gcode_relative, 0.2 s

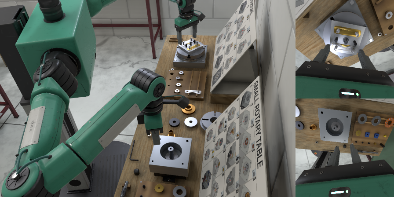R 377 -421 204, 0 0 -100, 3 -100 0, 30. L 566 266 109, 0 0 -100, -87 -50 0, 79. Base. Camera 410 -1024 906, -5 74 -67, 99 -4 -12

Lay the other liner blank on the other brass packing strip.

T1 G91 G1 X0.0 Y0.0 Z0.0 A0.0 B0.0 C0.0 S30.2
T2 G91 G1 X-2.1 Y-11.4 Z18.4 A0.1 B0.0 C3.0 S79.4
